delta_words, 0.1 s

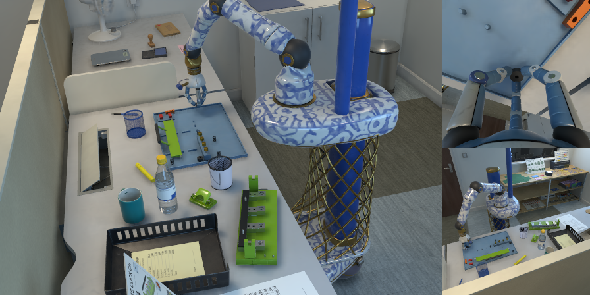R -171 1051 2020, 1 100 0, -22 1 97, 19, tips 0 -17 146, 15 9 146, -16 9 146. Base. Camera 1106, -3 54 84, 100 6 0

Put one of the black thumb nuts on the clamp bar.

R right 2 up 25 near 12 ccw 4 close 15t500507497i491495496m510494495 B500500500
